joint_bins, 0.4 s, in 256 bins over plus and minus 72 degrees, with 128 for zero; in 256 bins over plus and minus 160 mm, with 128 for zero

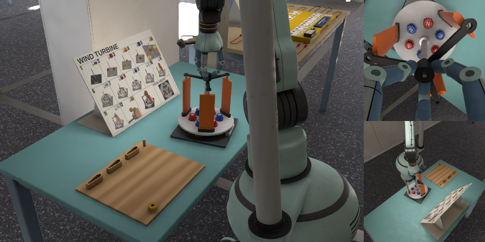R joints 43 2 119 8 52 31, 270 -252 219, -1 0 -100, 21 -98 0, 21, tips 0 -19 146, 16 9 146, -16 9 146. Torso joints 230. Base. Camera -242 794 713, 44 -75 -50, -86 -50 0

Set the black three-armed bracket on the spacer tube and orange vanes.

129 128 129 129 127 129 12 128 128 128 128 128 128 128 128 128 128 128 128 128
